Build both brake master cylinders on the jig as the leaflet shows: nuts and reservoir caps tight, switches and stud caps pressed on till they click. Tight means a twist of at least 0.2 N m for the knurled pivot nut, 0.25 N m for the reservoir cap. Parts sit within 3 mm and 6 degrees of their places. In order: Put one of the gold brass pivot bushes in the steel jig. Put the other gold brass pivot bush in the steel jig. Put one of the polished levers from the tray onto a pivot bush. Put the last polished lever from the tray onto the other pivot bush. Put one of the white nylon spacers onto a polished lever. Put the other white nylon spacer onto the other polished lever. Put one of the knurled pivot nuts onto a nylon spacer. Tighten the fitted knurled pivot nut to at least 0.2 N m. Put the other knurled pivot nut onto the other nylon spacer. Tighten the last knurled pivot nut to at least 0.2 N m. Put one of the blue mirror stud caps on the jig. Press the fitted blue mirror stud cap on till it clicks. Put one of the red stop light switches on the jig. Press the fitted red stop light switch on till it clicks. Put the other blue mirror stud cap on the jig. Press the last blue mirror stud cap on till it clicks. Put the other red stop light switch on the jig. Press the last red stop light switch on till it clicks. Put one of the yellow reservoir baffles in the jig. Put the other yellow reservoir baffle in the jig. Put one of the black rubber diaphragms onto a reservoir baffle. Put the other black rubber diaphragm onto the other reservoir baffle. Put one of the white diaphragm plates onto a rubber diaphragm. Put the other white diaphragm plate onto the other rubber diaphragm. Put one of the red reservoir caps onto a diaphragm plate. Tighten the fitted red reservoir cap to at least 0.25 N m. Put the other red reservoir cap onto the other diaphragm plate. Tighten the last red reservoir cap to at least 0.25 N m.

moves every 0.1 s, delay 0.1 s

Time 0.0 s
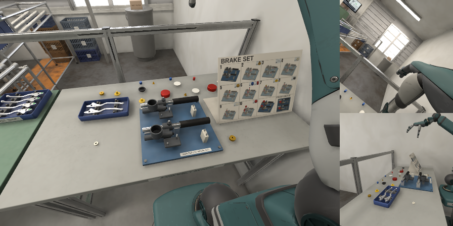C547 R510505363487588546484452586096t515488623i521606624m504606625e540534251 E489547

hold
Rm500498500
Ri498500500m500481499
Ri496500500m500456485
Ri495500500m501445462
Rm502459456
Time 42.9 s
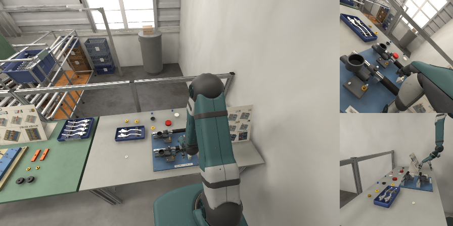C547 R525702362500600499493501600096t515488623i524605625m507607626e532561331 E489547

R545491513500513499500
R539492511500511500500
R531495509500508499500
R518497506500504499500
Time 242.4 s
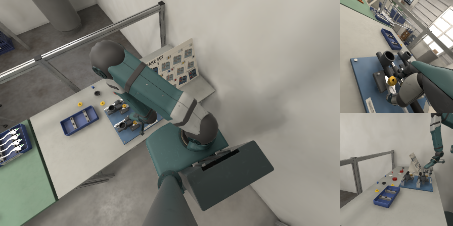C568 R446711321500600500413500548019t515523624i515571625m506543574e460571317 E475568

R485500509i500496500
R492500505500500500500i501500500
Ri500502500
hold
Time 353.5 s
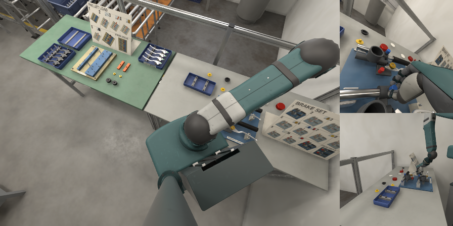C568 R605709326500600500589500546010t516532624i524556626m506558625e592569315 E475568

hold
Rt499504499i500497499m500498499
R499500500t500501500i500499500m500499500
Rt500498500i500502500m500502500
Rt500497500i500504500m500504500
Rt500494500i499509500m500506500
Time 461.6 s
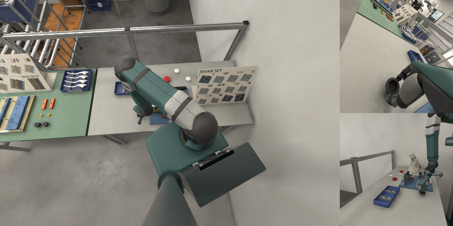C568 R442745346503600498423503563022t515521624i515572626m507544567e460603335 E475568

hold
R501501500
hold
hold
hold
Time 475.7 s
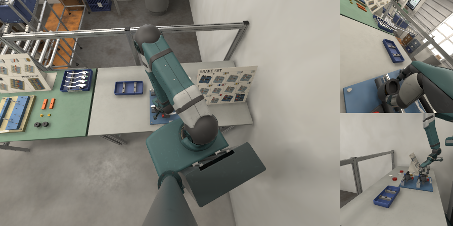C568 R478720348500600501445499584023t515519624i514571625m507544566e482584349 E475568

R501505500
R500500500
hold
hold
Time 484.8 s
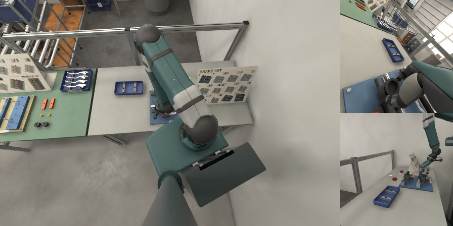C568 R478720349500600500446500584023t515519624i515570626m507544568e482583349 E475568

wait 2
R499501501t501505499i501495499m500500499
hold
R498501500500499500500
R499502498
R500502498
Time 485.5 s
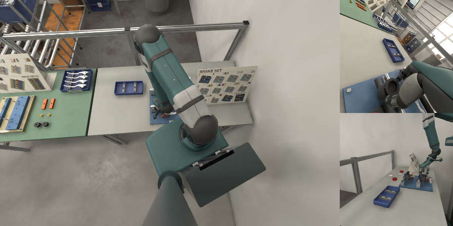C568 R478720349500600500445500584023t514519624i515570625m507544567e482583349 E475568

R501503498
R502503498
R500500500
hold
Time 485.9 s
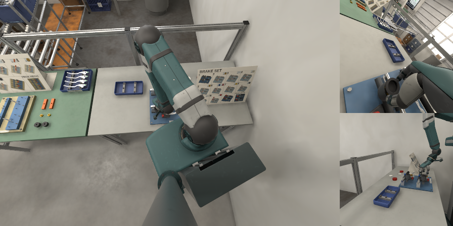C568 R478720348500600500445500584022t515520624i515570625m507544567e482583349 E475568

hold
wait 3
R500497500
R499494500
R499495500
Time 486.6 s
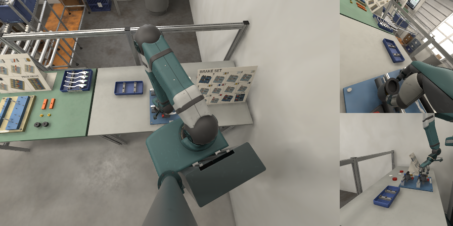C568 R478719348500600500445500584022t515520624i515570625m507544567e482582348 E475568

hold
hold
R501500500
hold
hold
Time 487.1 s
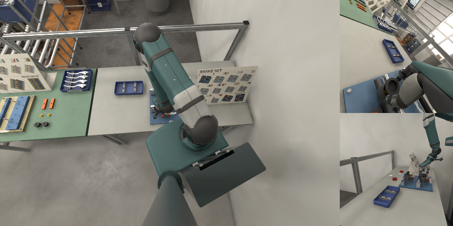C568 R478718348500600500445500584022t515520624i515570625m507544567e482581348 E475568

hold
R495492503499499500500
R487484505499498499500
R473484509499494499500
R460490511499492500500
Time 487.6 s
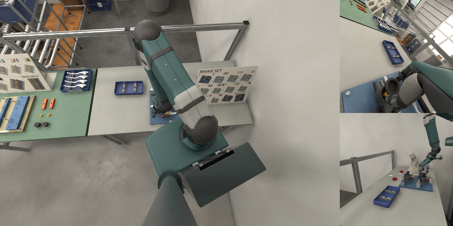C568 R472714351501600499442501581022t515520624i515570625m507544567e481574344 E475568

R452502508500490501500
R452514502502489501500
R458525494502490501500
R464533488501491501500
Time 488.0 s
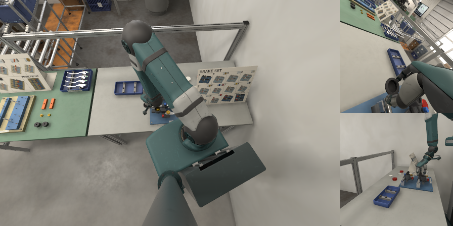C568 R455717353500600500432500573022t515520624i515569625m507544567e472578338 E475568

R470539484500492500500
R476541483499492500500
R484540487500495500500
R492536493
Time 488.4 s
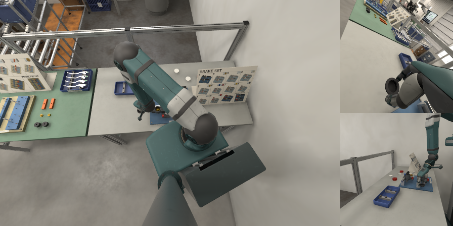C568 R444733347501600500424501565022t515520624i515569625m507544567e462595335 E475568

R497528497500499501500
R499520498
R500512499
R500507500
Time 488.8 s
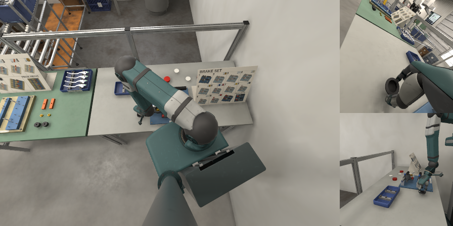C568 R442744345500600500423500564022t515520624i515569625m507544567e460604335 E475568

hold
hold
hold
hold
R500502500
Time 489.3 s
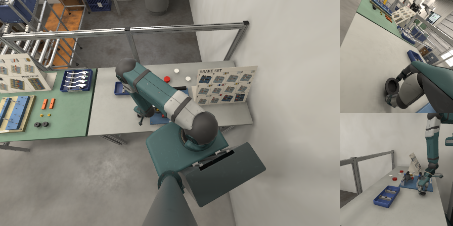C568 R442746346500600500423500564022t515520624i515569625m507544567e460605336 E475568

R500504500
R500504500
R500503500
R500502500
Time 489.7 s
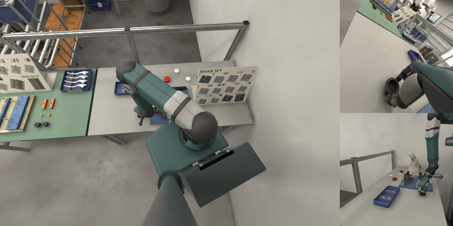C568 R442747346500600500423500564022t515520624i515569625m507544567e460607336 E475568

R500500500
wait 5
Ri500495499m500500499
Rt500502500i500498500
Rt500499500i500501500m500500501
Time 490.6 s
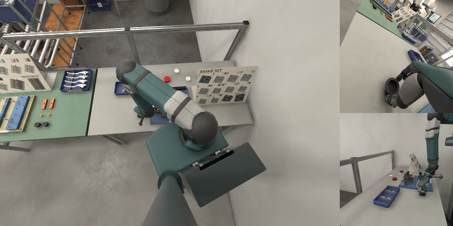C568 R442747346500600500423500564022t515520624i515569625m507544566e460607336 E475568

Rt500497500i500503500m500500501
Rt500496500i500505500
Rt500489500i500514500m500500502
Rt500493500i500515500m500500504
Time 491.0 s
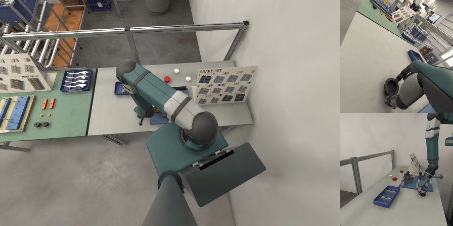C568 R442747346500600500423500564030t515515624i515575626m507544568e460607335 E475568

Ri500514499m499500505
Ri500504499m499500504
Ri500498500m500500503
hold
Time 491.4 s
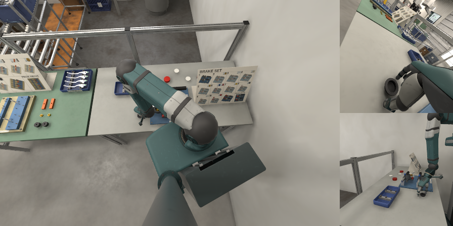C568 R442747346500600500423500564040t515510624i515586625m506544573e460607335 E475568

Rm500500501
Ri500499500
Ri500499500
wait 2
R500498499501499501500
R499497497
R498497496501499501500
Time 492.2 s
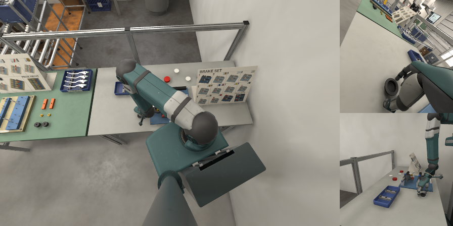C568 R442746345499600501422499563039t515510624i515583625m506544574e460606335 E475568

R497499497
R498500498
R500500499500500500500
Rt500502500i500497500
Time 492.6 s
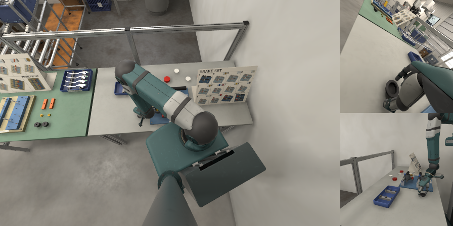C568 R441746344498600501422498562038t515510624i515583625m506544574e459606334 E475568

R500500500t500505500i500495500
Ri500495500
Rt500504500i500495500
Rt500504500i500495500
Rt500504500i500495500
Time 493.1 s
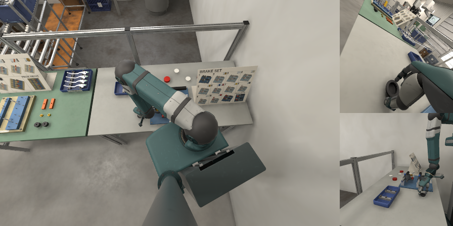C568 R441746344498600501422498562030t515515624i515577625m506544574e459606334 E475568

Rt500504500i500495500
Rt500499500i500499500
Rt500503500i500497500m500500499
Rm500500497
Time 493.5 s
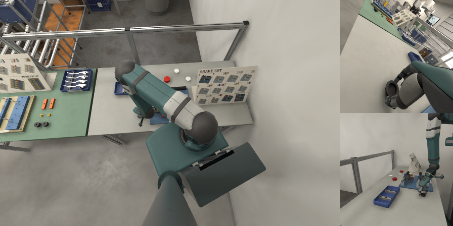C568 R441746344498600501422498562027t515517624i515574626m506544573e459606334 E475568

Rt500505500i500496500
Ri500495499m500500497
Rt500505499m500500497
hold
hold
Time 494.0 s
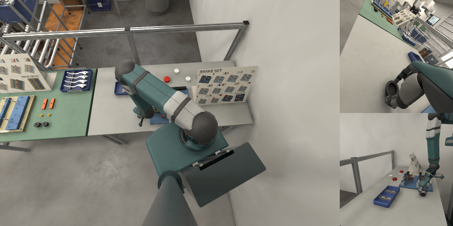C568 R441746344498600501422498562026t515518624i515573625m506544569e459606334 E475568

R500488500
R501474501
R507461504499502499500
R514454507498504498500
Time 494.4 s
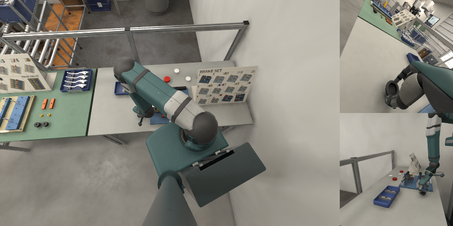C568 R442737345499600501422499563026t515518624i515573625m506544569e461597335 E475568

R522454510498506498500
R528457512498507498500
R535461511498509498500
R540466509499510499500
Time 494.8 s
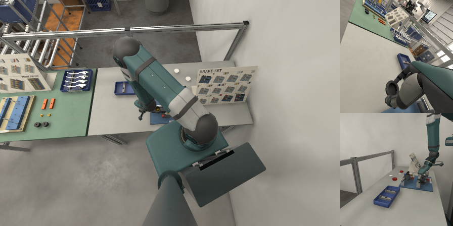C568 R451720349501600499428502570026t515518624i515573625m506544569e471577337 E475568

R546476504500511499500
R549487500500511500500
R545497497502510501500
R536503495503508502500
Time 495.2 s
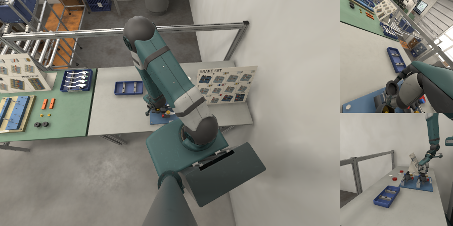C568 R470711349501600498440502580026t515518624i515573625m506544569e481572342 E475568

R521509496503505501500
R508512498502502501500
R502511500
R501507500
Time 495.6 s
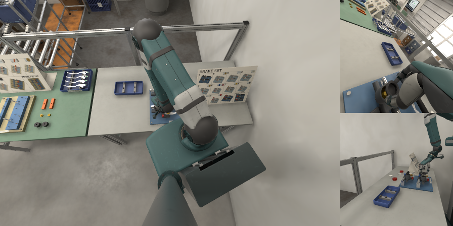C568 R477715348498600502445497584026t515518624i515573625m506544569e482579347 E475568

R500503501
R500501500
hold
hold
